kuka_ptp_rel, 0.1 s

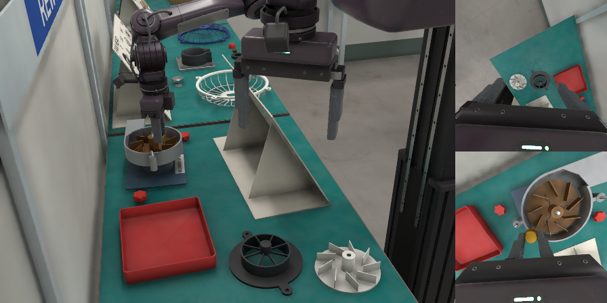R joints 21 37 -21 71 -80 -48 -71, 465 -337 919, 0 0 -100, -37 -93 0, 25. L joints 130 62 -124 136 -79 14 -145, 344 236 1208, 0 0 -100, 82 -57 0, 110. Torso joints 946. Base. Camera 562 795 1514, -20 -84 -50, -97 26 -4

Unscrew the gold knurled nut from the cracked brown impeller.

R: PTP_REL {A1 -0.87, A2 -1.79, A3 -1.10, A4 -0.05, A5 2.52, A6 -1.34, A7 1.29}
R: GRIP(0.0)
L: PTP_REL {A1 0.12, A2 -0.01, A3 0.09, A4 0.02, A5 -0.09, A6 0.17, A7 0.03}
SET_torso({t1 -0.9})
